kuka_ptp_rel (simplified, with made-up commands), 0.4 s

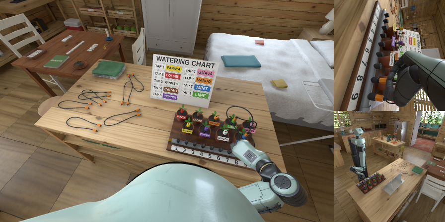R joints 62 6 126 58 -106 -104, 435 -278 914, 59 -33 -74, 52 85 4, 0, tips 22 43 129, 25 64 131, 8 54 76, -13 51 68. Torso joints 576. Base. Camera 102 19 1548, 59 15 -79, 25 -97 0

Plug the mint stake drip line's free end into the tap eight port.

PTP_REL {A1 0.09, A2 -0.30, A3 -0.33, A4 -0.10, A5 0.29, A6 -0.59}
GRIP(0.1)
